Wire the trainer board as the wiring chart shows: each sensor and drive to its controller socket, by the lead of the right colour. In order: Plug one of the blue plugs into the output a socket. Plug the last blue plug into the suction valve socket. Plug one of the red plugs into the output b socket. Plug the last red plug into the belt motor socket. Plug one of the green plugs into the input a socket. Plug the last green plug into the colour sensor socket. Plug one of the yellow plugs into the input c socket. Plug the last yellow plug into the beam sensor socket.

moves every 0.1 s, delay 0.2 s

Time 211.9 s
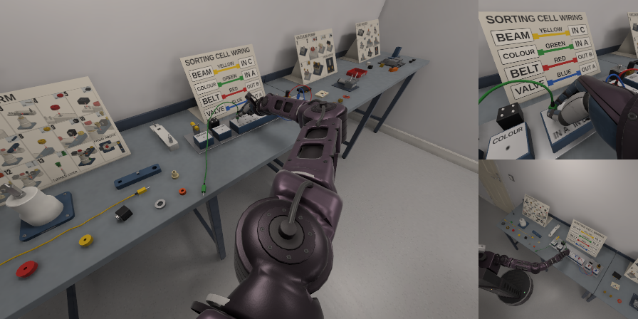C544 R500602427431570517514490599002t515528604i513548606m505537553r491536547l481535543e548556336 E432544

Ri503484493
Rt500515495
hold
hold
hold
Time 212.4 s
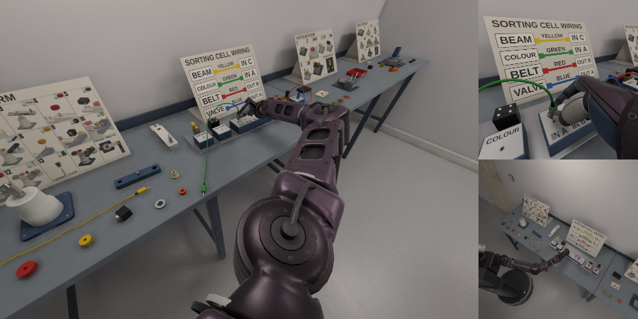C544 R500603427432570520514485598002t514528604i514548606m505537553r491536547l481535543e549557335 E432544

hold
hold
R499499499497500500500
R498500499495500501500
R498499498494500502500
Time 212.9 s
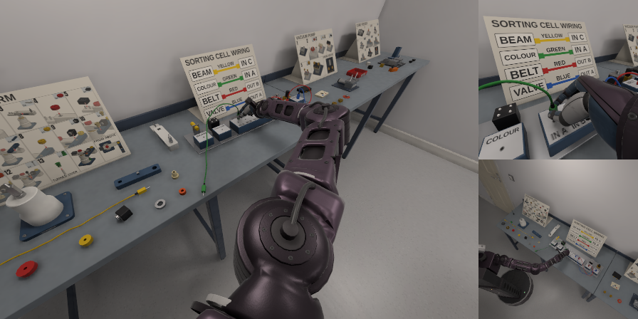C544 R500603427432570519514487598002t513527604i514548606m505537553r491536547l481535543e549557335 E432544

R498499498495500503500
R498498498
hold
R499499498499500500500
hold
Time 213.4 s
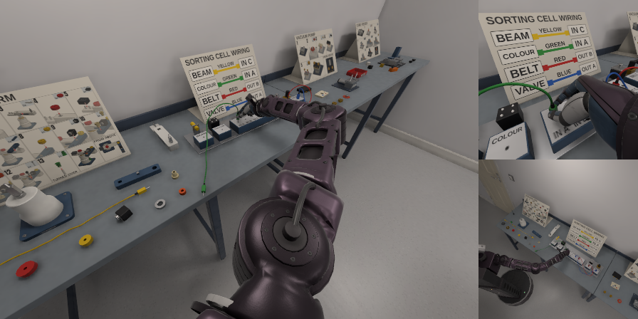C544 R500603427429569515514494599002t513527604i514548606m505537553r491536547l481535543e548557336 E432544

hold
hold
R500499499498500499500
R500499499497500500500
R500501498497500500500
R499502498
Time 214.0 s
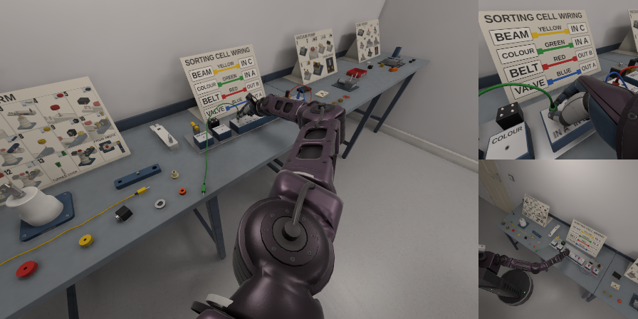C544 R500603427430570513514496599002t513527604i514548606m505537553r491536547l481535543e547557336 E432544

R499504498
R499504499
hold
hold
hold
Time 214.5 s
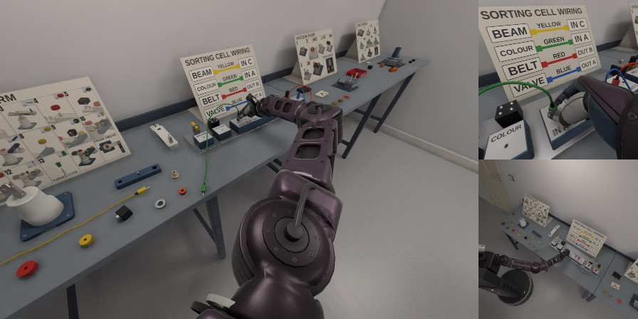C544 R500604427429570512514498599002t514527604i514547606m505537553r491536547l481535543e546558337 E432544

R498504498t502524490i503478490
R498507498t503529486i505473485
R498509498i505472485
R498509498
R498510497i506471484
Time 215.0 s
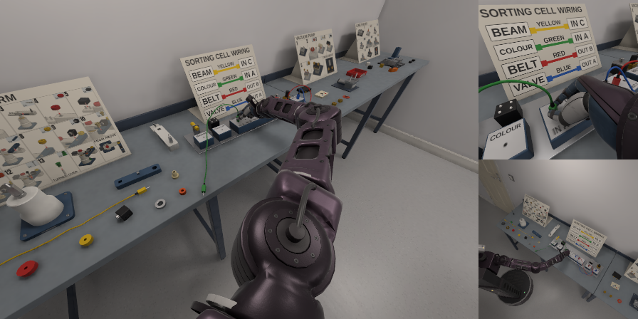C544 R500606427429569512514498599001t514529604i514548606m505537553r491536547l481535543e546558337 E432544

R498511497
R498512498
R498510498
R498510498
hold
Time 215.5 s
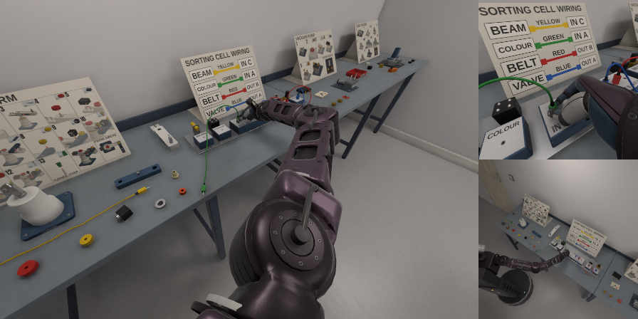C544 R500608428428569513515497599001t516529604i514548606m505537553r491536547l481535543e545559338 E432544

hold
R498506499
R498503499
R498501499
R499498499
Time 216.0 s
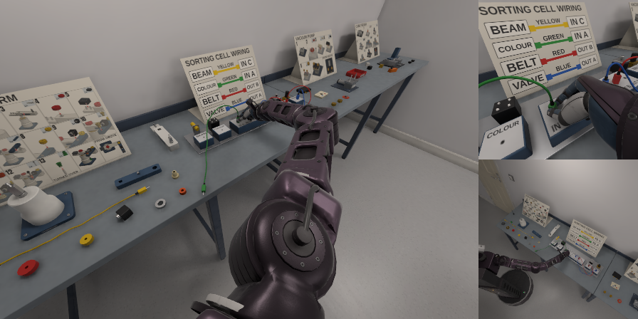C544 R500608428429569512514497599001t516529604i513548606m505537553r491536547l481535543e545559338 E432544

R499497499
R499497499
hold
hold
Rt502521491i505477489
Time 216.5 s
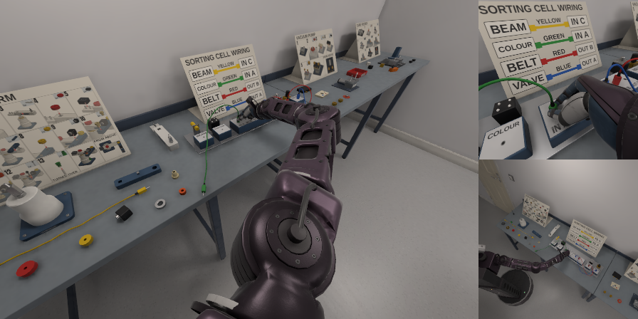C544 R500607427429570511514498599001t515529604i513548606m505537553r491536547l481535543e546558337 E432544

Rt500508498i501492497
Rt500499500i500501500
Rt500497500i500503500
Rt500496500i499505500
Rt499491500i499511499m500500502r500498502l501498502
Ri500509499m500499506r501497503l500499502
Rt499496500i500505500m500499504r500500504l500499504
Rt499500500m500500505r500500503l500499503
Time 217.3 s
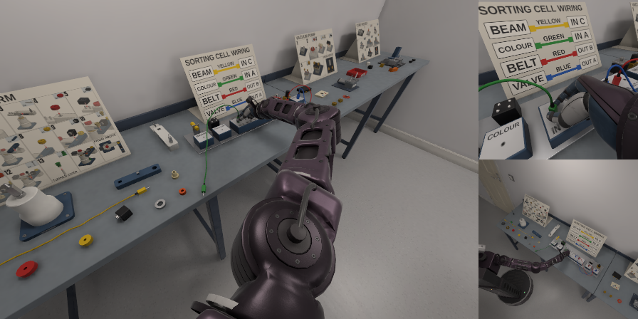C544 R500607427429570512514498599013t514521604i512556605m506537554r491535548l482534544e546558337 E432544

Rm500500505r500500502l501498503
R500498498r500500502l501499503
R506490497m500500502r500500502
R513481496m500500501
R520468494500499500500r500500502l500500501
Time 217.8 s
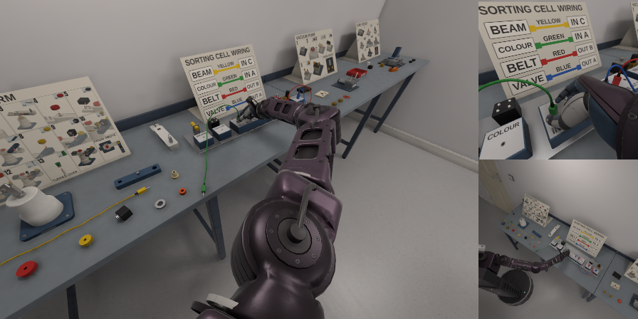C544 R500606427429570511514498599016t513520604i513559606m506536562r492534553l482532549e547558336 E432544

R521458493500498500500
R514449492500496500500
R502445491500493499500
R493444489500490499500
R489448485500487499500
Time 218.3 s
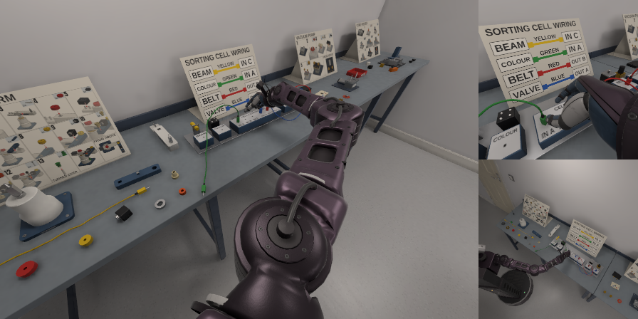C544 R508590425429570510512498599015t513520604i513559606m506536562r492534555l482533550e553554333 E432544

R487459478500484499500
R485472472500481499500
R483483468500480499500
R482491466500479499500
R482498465500480499500
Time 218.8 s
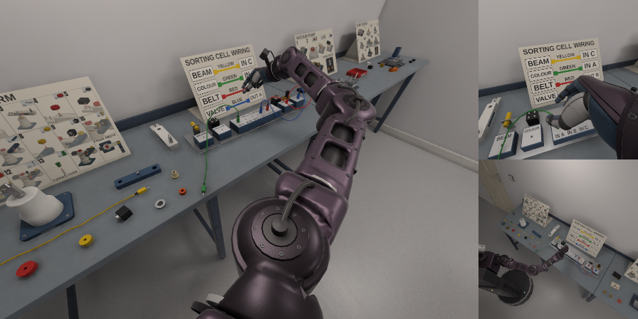C544 R503567414431572491485498599015t513520604i513559606m506536562r492534555l482533550e555550331 E432544

R483502464500480498500
R483504464500480498500
R482505464500479498500
R482506464500479499500
R482506464500480499500
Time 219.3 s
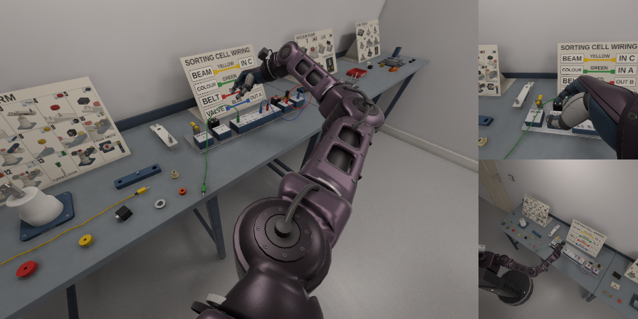C544 R496567396441574469452499588015t513520604i513559606m506536562r492534555l482533550e558551329 E432544

R483507464500480499500
R483508464500480498500
R483510465501480499500
R483512466501480499500e497507504
R484515467501480499500
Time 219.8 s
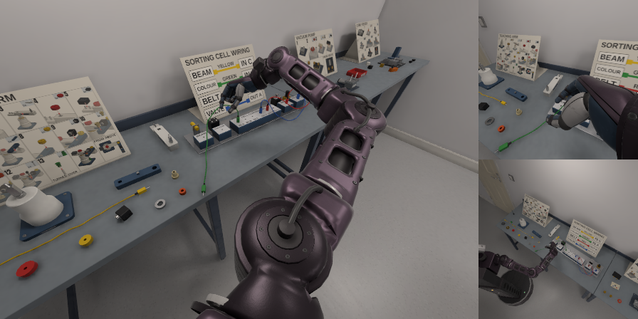C544 R488570378457576452425500567015t513520604i513559606m506536562r492534555l482533550e559552329 E432544

R485518469501480499500
R486521470501480499500
R486525470501480499500
R487530471501480499500
R489534473501480499500
